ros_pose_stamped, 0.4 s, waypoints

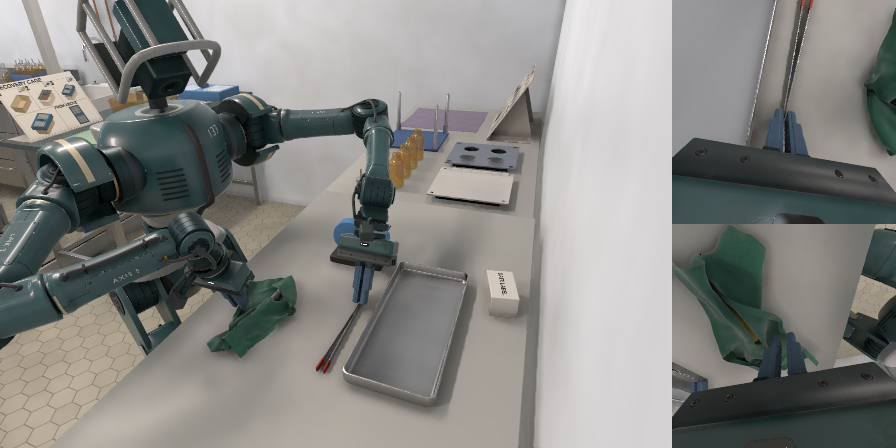R 338 -98 911, -10 37 -92, -96 -26 0, 9. L 517 61 901, 13 -46 -88, -97 -26 0, 4. Base. Camera 933 -485 1440, -57 67 -48, 77 63 -5
right_pose: {position: {x: 0.3379, y: -0.0978, z: 0.9105}, orientation: {x: -0.779, y: 0.595, z: 0.157, w: 0.120}}
right_gripper: {position: 0.0092}
left_pose: {position: {x: 0.5175, y: 0.0611, z: 0.9007}, orientation: {x: 0.770, y: -0.590, z: 0.195, w: 0.147}}
left_gripper: {position: 0.0045}
base: {forward: 0.0000, left: 0.0000, turn_left: 0.000}

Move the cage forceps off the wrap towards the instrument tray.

right_pose: {position: {x: 0.3370, y: -0.0978, z: 0.9105}, orientation: {x: -0.780, y: 0.594, z: 0.158, w: 0.120}}
right_gripper: {position: 0.0103}
left_pose: {position: {x: 0.5166, y: 0.0621, z: 0.8977}, orientation: {x: 0.771, y: -0.589, z: 0.193, w: 0.149}}
left_gripper: {position: 0.0195}
